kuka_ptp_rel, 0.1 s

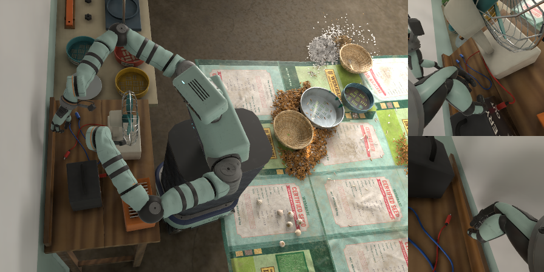R joints 109 70 -81 97 105 -63 46, 634 -173 120, -1 3 -100, 89 46 0, 7, tips 13 31 103, 18 49 104, 3 54 105. L joints 107 36 -59 85 130 -108 22, 529 -22 141, 0 35 -94, -9 94 34, 13, tips 14 -21 90, 14 -58 92, 5 -36 62. Torso joints 131. Base. Camera 609 562 1469, -32 -36 -87, -92 34 20

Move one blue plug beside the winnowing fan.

R: PTP_REL {A1 -1.03, A2 2.49, A3 -0.82, A4 2.23, A5 -3.32, A6 0.17, A7 4.15}
R: GRIP(18.4)
R: SET_thumb({thumb_x 0.0, thumb_y -0.9, thumb_z -0.1})
L: PTP_REL {A1 1.30, A2 -3.12, A3 -1.22, A4 -6.27, A5 -2.55, A6 1.85, A7 2.92}
L: GRIP(13.1)
